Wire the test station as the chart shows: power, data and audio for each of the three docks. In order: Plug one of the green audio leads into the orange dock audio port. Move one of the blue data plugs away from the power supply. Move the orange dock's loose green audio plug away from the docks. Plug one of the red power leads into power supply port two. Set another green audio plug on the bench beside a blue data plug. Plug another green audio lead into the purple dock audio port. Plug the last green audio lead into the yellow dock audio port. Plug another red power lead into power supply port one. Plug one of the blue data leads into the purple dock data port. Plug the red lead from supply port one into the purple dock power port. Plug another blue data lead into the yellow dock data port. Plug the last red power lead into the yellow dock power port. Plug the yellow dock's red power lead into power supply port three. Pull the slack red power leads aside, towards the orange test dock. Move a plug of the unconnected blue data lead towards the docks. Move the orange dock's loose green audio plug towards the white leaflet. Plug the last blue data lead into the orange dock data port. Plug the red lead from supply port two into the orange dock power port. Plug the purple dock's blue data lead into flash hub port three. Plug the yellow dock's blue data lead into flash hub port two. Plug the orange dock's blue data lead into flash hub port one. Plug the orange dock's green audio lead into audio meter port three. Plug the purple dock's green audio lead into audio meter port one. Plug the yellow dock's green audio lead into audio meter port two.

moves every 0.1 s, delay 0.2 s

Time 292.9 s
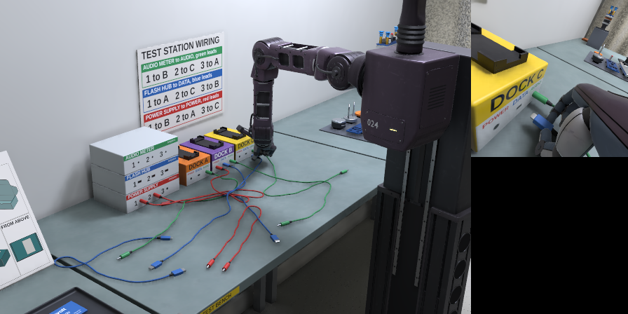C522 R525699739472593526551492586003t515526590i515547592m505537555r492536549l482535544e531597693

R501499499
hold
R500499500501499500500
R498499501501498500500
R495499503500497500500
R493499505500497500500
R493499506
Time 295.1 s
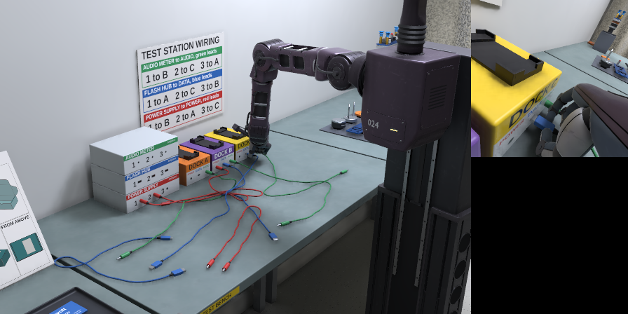C522 R521699743471592525548491588003t514527590i517547592m505538553r492536547l481535543e531598693

R493498501499504501500t505524485m500500499l500500499
R491498502499505501500
R491498503499504501500
R491498503500503501500
R491498503500502500500
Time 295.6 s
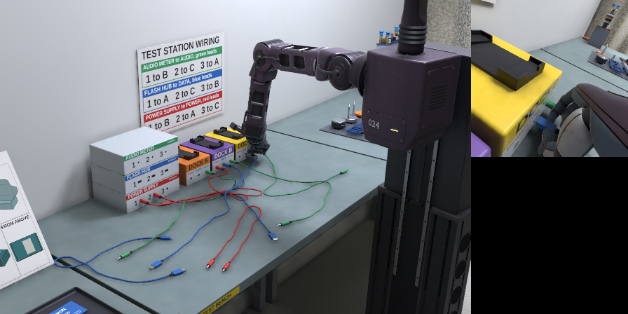C522 R519699743472593525554493584002t512528590i515547592m505537553r492536547l482535543e531598693

hold
hold
R492498502499500502500
R491498502497500504500
hold
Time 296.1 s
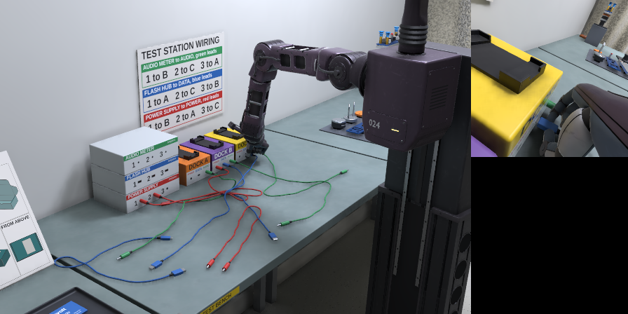C522 R519699743473593525556494583002t511528590i515548592m505537553r492536547l482535543e531598693

R491498502500500501500
R492499501504500498500
R493499501506499496500
R493499501505499497500
hold
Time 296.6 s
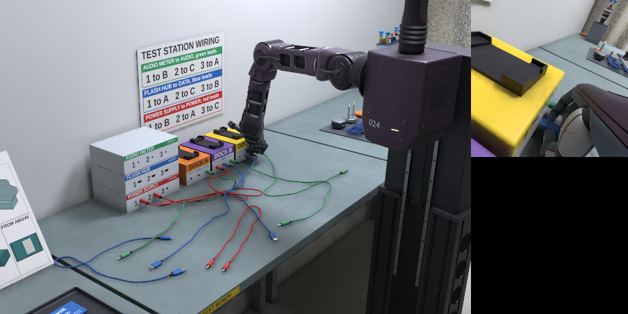C522 R518699744472592526557494582001t510529590i515548593m505537553r492536547l482535543e531598693

R494499501499500501500
R494498500497500502500
R494498500497500502500
hold
hold
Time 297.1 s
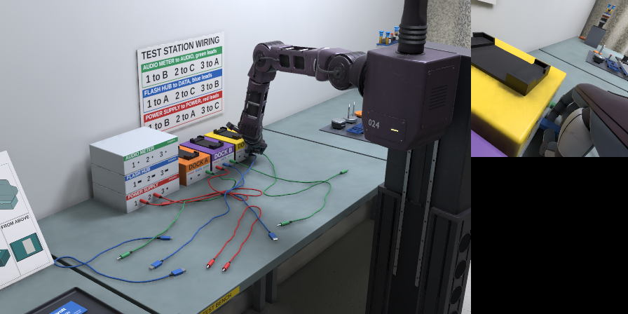C522 R517699744473593526556493582001t511529590i515548593m505537553r492536547l482535543e531599693

R496498500t506521486i505478482
R497499499t506517490i505481486
R500499499t505515492i504483488
R502499498t505513493i504485490
R503499497t504512494i503487491
R503499497t503511495i503488492
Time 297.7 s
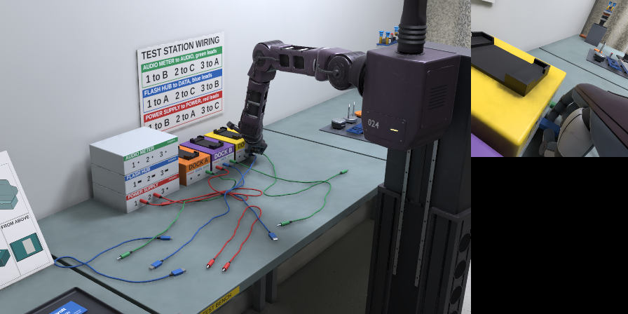C522 R518699744472593526556494582001t512528590i515548593m505537553r492536547l482535543e531599693

Rt502507497i502491495r499501499
R502498498t500504498i501494497
Rt500505498
Rt500507497i501493496
Ri502492496
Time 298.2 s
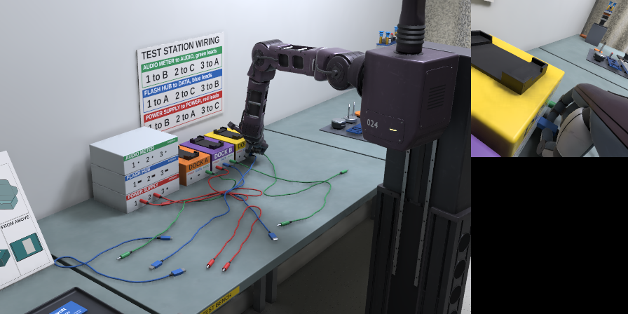C522 R518699744472593526556494582002t513527590i516547592m505537553r491536547l482535542e531598693

Rt500504498i501496498
R502499498t501500500i499500500
Rt500498500i499502500
Rt500496500i499504500
Rt499496500i499504500
